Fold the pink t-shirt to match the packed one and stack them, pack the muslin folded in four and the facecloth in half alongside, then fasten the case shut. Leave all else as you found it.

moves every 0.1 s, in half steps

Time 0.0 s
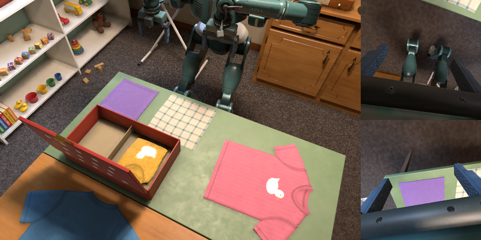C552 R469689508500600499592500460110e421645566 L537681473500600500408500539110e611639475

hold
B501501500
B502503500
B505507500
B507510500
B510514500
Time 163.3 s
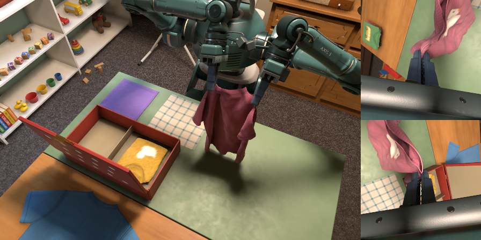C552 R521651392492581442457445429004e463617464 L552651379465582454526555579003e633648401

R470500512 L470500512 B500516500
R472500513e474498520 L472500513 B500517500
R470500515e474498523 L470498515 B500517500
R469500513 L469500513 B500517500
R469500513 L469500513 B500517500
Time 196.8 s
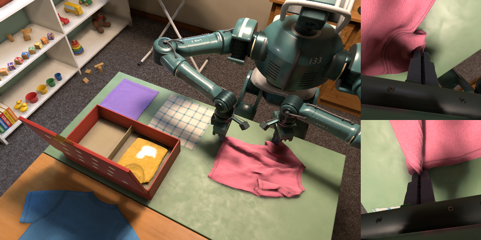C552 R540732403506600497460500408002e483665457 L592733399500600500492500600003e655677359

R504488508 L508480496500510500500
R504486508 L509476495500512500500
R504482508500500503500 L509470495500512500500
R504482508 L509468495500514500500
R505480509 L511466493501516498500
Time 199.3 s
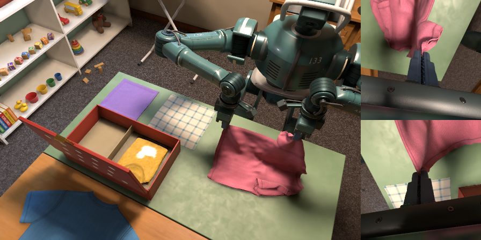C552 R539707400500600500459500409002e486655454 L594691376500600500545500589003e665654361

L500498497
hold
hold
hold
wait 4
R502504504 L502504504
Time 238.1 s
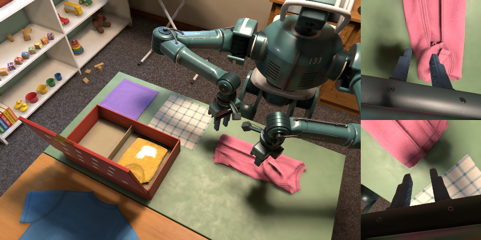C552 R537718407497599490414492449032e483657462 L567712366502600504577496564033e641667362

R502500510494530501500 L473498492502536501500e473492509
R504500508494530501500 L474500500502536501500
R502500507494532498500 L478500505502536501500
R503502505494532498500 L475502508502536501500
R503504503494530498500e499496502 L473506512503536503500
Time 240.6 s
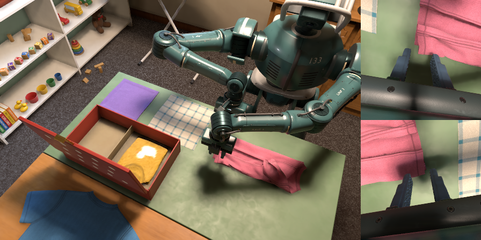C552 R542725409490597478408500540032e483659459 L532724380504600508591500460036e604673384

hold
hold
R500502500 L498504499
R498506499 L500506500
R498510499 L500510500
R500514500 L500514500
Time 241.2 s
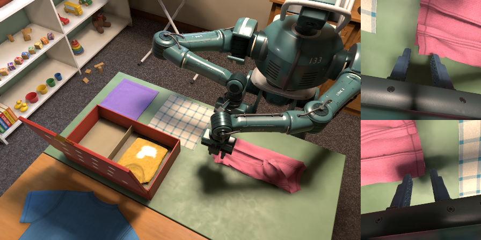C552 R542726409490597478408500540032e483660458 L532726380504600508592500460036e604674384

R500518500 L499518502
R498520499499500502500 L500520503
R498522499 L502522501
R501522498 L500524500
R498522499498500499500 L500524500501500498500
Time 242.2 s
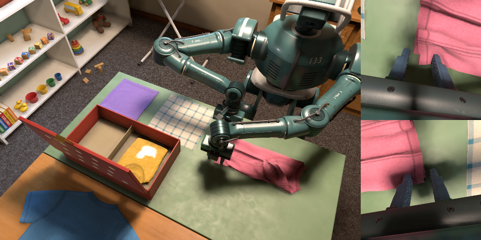C552 R542736408490597476408500540032e483665457 L532736380504599509592500460039e604679385

hold
R500502500500502500503
R500504500500502500503
hold
R500502500
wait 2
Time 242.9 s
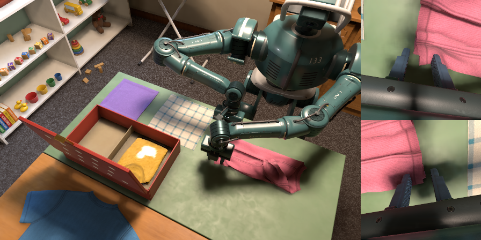C552 R542736408489596476409500541034e483665457 L532736381504599509591500460039e604679385

R501502498500500500496 L501502498500500500495
R504502498500500500491 L504502498500500500490e502492494
Re502494494 L504502498
R503502500503500500496 L504502498500500500492
R504502498 L505502497
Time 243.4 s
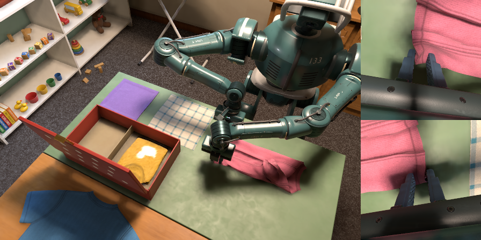C552 R542736408490597477409500541022e484665456 L533736380504599509591500460021e605678384

R504502498500500500494 L505502497500500500497
R504502498 L505502497
R504502498500500500497 L504502498500500500494
R504502498 L505502497
R504502498502498501493 L505502497500500500495
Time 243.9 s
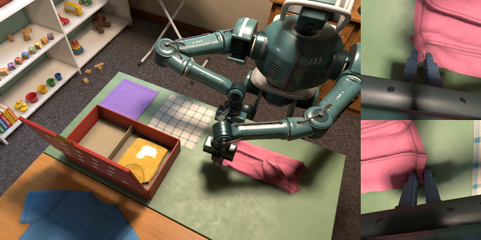C552 R544736407490597476409500541009e484665454 L534736379504599509591500460009e606678382

R505502497502498501493 L505502497
R507502498500500500500 L507502498
L507502498
R504502498
hold
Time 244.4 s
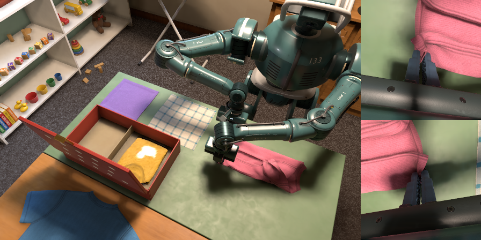C552 R545736407490597476408500540005e485665452 L535736379504599509591500460006e608679381

L501502498
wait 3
R500496500 L501496498
R501488498502500501500 L501488498502500501500
R503482500 L501482498502500501495
R503480500 L501480498
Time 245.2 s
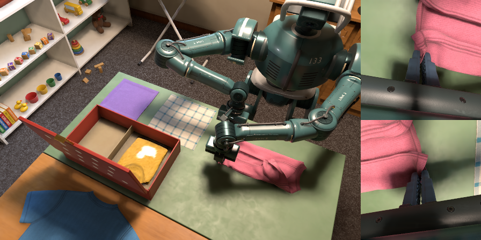C552 R545734406489597477408499540005e485663452 L536734379504599510591501460004e608678380

R503480500 L501480498
R504478498500500503500 L503480500500500503500
R505476497 L504478498
R507474495 L505476497
R508472496502500501500 L507472495502500501500
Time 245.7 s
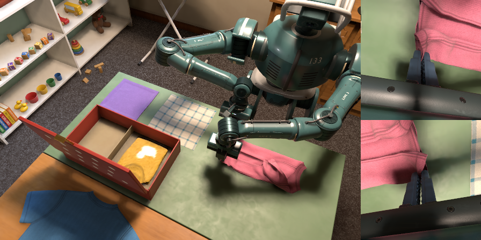C552 R546728406488597477408498540005e486660451 L537728378502599510591502460003e610675378

R512470494 L509470495
R517466491502500504500e515470478 L515468491502500501500
R520464488e521468473 L519468489502500504500
R527464486502500504500 L524466489
R532464485 L528464487
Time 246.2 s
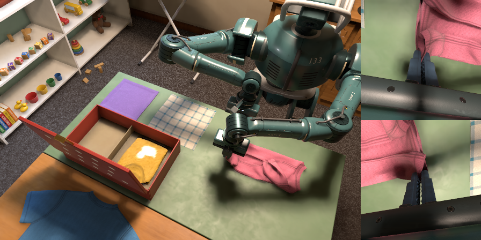C552 R551718403485597478409495540005e491653444 L541719376500599511591505459003e616671374

R535468485500500503500 L532468485502500501500
R538472482500500503500 L535472482502500504500
R543474478502500504500 L540472478502500504500e547486473
R550474476 L545474479503500503500
R553476476502500504500 L549476478503500503500
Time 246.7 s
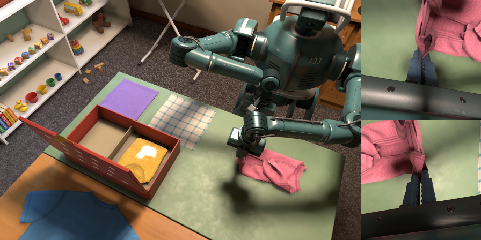C552 R562711398483596479409492540005e501647433 L551711371497599512591508459003e627668367

R557480474 L551480474502500504500
R558488472500500503500e559480455 L555486473
R558494472502500504500 L554492474503500503500
R558500472 L554500474503500503500
R560508473502500501500 L554508474502500504500
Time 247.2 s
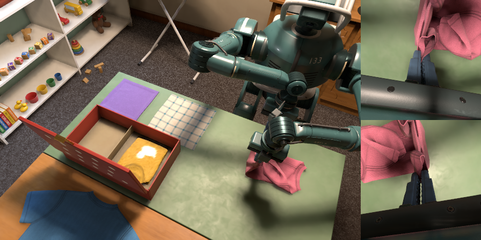C552 R576707392479596481409489540005e518643421 L564708365494599514591511460003e642669361

R557514474500498503500 L554512474
R556516475502498504500 L551514474502500504500
R550518476 L547516476e552512493
R546520478500500503500 L543518478503500503500e549510496
R541524481500500503500 L538522482e545508498
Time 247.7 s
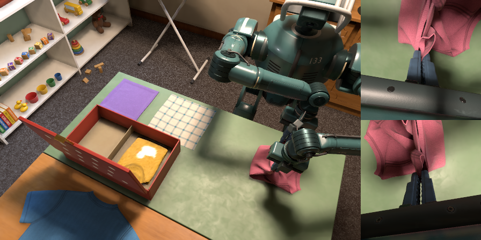C552 R592712384476596482409485540005e534646412 L579712358491598516590515460003e657673359

R537526483500500503500 L535524485500500503500e541516500
R532530485500500503500 L530526485500498503500e536518500
R528532487 L526530487502500504500e530516501
R522532489502500501500 L522532489
R517530491 L516530493500500503500
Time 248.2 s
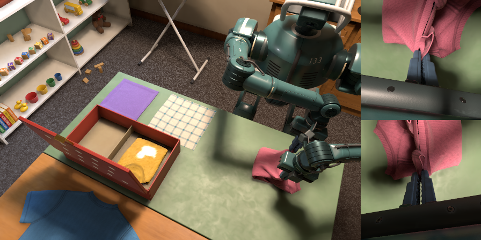C552 R601720380474595483410482540005e544651408 L587720354488598517590518460003e666677359

R513528493500500503500 L511526493
R509526495 L508524493502500501500
R505524497 L507522495502500501500
R504522498502500501500 L505520497500500503500
R504520498 L504518498
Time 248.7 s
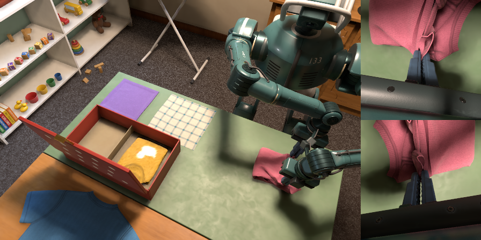C552 R603727379472595484410480539005e548654407 L589726353486598517590519460003e669680359

R504520498 L503518500
R501518498 L501518498502500501500
R501516498 L501516498
R503510500500500503500
L500502500
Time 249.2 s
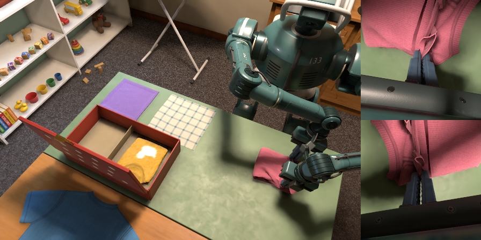C552 R604731379471595484410479539005e550657406 L590730352486597518589520460003e670682360

R500500500500500500500 L500500500
hold
hold
hold
R503500500500500497503 L503500500498500499510
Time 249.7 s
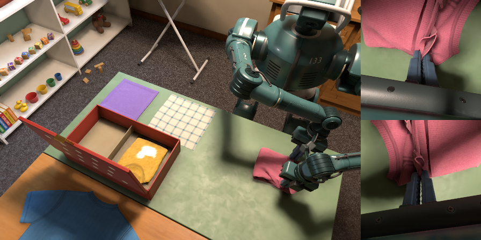C552 R604731379471595484410479539005e550657406 L590730352486597518589521460003e670682360

R504500498498500496508 L504500498498500496509
R505500497497500495500 L505500497498500493500
R507500498497500495506 L507500498498500493506
R507500498498500493500 L508500496497500495500
R508500496498500493505 L508500496497500495509
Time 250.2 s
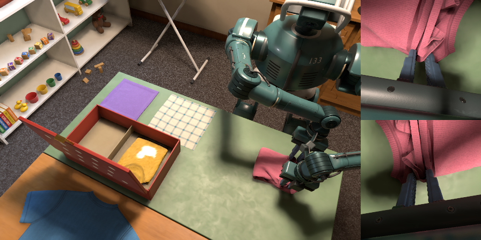C552 R605731378476595482410485540019e549657406 L591730352490598516590515460018e669681360

R508502496498500493500 L508502496498500493500
R508502496497500495505 L508502496498500493505
R508500496497500495500 L508500496497500495500
R508500496498500493503 L508500496497500495503
R509500495498500493500 L508500496497500495500
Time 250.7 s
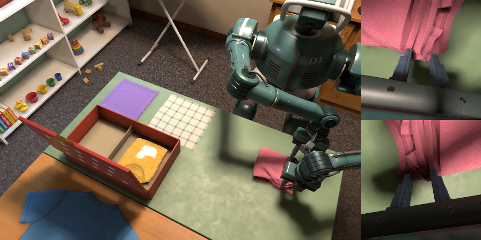C552 R607732377482596480409491540032e548658406 L594730351496599513591509460032e669681359

R511500496497500495500 L509500495498500493500
R514500496498500496500 L514500496
R515500494498500496500 L515500494498500496500
R516500493498500496500 L516500493498500496500
R513500493498500496503 L515500491498500496503
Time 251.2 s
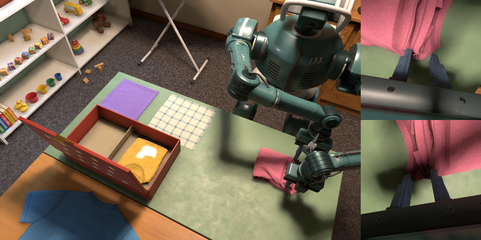C552 R611732375486597478409496540032e549659406 L597730349500599511591504459032e670680359

R509500495498500496500 L512500494498500496500
R508498496498500496500 L508498496498500496500
R504494498 L503494500
R500488500 L500488500
R499480502 L499482502
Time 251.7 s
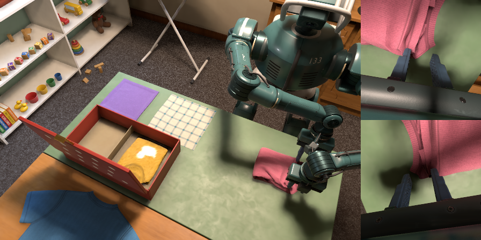C552 R613730375488597477409498540035e549658406 L599729348503599510591502459035e670679359

R500474500498500499500 L499476502498500499500
R497466500 L497470500
R496462502 L497464500500500497500
R496458502501500498500 L496460502e491476498
R496460502 L495462503e491476498
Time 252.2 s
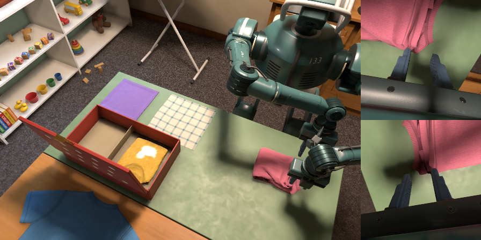C552 R612721375489597477408500540035e547654407 L598720349504599509591500459035e669674359

R496474502 L496478502
L500492500
hold
L500500500
hold
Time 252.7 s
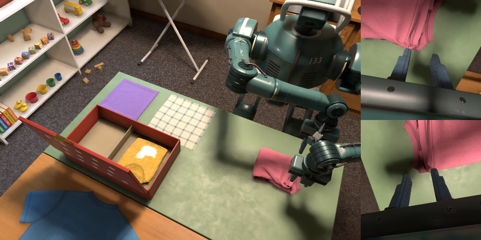C552 R612718375489597477409500540035e546652408 L598717349504599510591500459035e668673359

R495498503 L493498502
R488498506498500499503 L488498506500500500503
R482496506 L484496507
R480496509500500500500 L480496509
R476494511 L476494511
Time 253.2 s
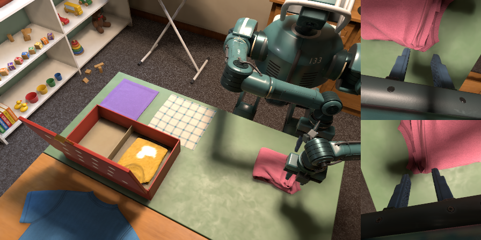C552 R608717377490597476408500540038e542651408 L594717351504599510591500459038e665673359

R469496513 L472494513
R463496517 L466496517
R458498517500500500503 L462498518
R455498518 L458498520500500500503
R453500521 L454500522
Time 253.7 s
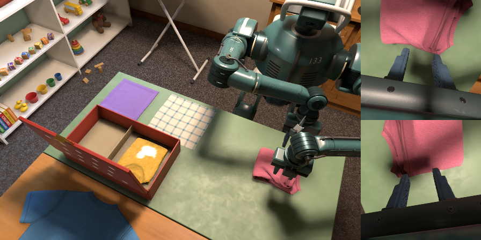C552 R597716381490597476409501540041e532650412 L584716355504599510591500460041e656672359

R451500522500500500500 L454502522498500499500
R453502521498500499500 L455504521e457492506
R457508519500500497500 L458508520498500496500
R459512519500500497503 L461512520498500496500
R462514516500500497500 L465514518498500496503
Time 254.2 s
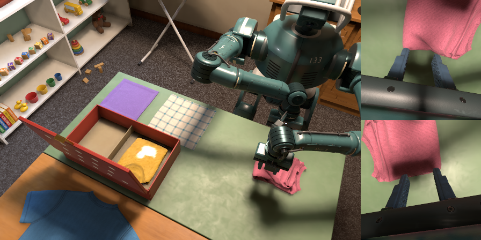C552 R585718387492597475408503540044e519650417 L572718361507599508591497460041e644671361

R469514513500500497500 L470512515
R476512511500500497500 L476510511
R480510509 L480510509498500499500
R484508507498500499500 L485508509
R487508507 L489508507
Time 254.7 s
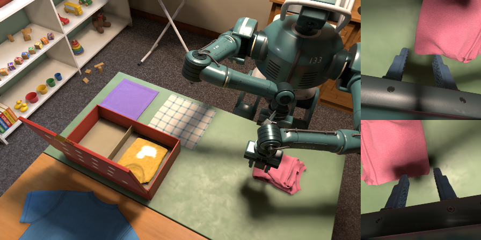C552 R579721390494596474408505540044e511653422 L567720364509599507591495460044e637672363

R492504504 L493504502
hold
hold
hold
R500502500 L500504500
R500506500 L500506500
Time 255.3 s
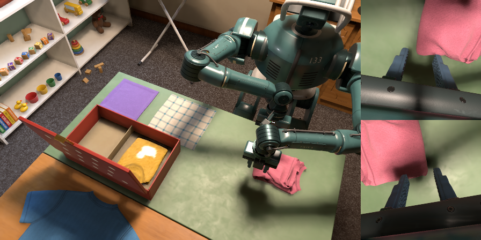C552 R578721390494596474409505540044e510653422 L566721364508599507591495460044e636673363

R500510500 L500510500501500498500
R497512500 L499510502
R497514500e500504500 L499514502
R497516500e500502500 L499516502
R499518502500500497500 L499520502498500499500
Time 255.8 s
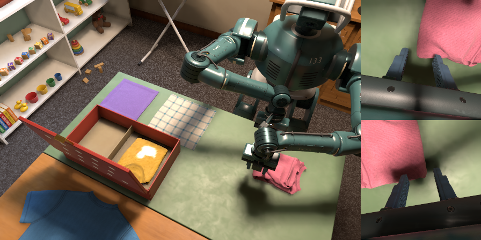C552 R578725390494596474408505540044e510654422 L566725364509599508591495460044e635675363

R499520502 L499520502
R496522502 L497522500
R497524500 L498524499
R497524500 L499524502
R497522500500500500497 L499522502500500500497
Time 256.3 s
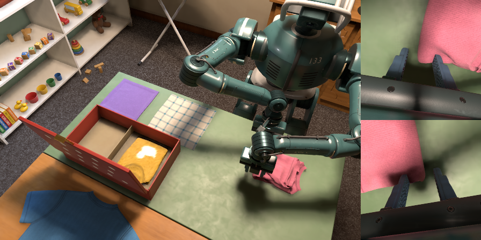C552 R577731390495596474409506540044e509658422 L565731364510599507591494460044e635678364

R497520500 L499520502
R497518500 L498518499
R497514500498500499500 L498516499e494498501
R497512500 L500512500498500499500e497496500
R499510502 L500508500
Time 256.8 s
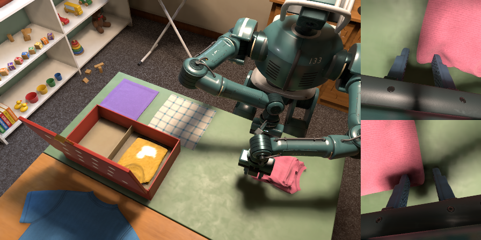C552 R576735390496596473409507540041e509661422 L565735364510599506591493460041e634679364

R500508500 L500508500
hold
hold
hold
R501502498502500501495 L503504500500500500495
R504502498 L504504498
